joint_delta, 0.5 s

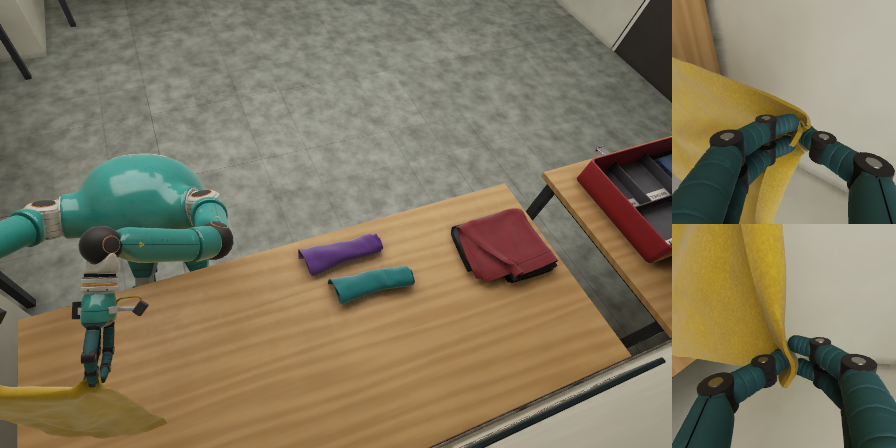R joints 159 50 -61 62 65 -89 48, 674 -116 1302, 89 6 -46, 46 -13 88, 0, tips 0 -3 142, 12 12 147, -12 15 146. L joints 159 49 -61 61 65 -88 -133, 677 100 1302, 88 -7 -46, 47 12 88, 0, tips 0 19 144, 12 4 143, -12 4 145. Torso joints 280. Base. Camera 925 433 2130, -53 15 -83, 14 99 8

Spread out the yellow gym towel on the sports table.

R500501500502500499501500t500521486i500477489m500480491 Lt500476489i500514491m500518489 B506563597
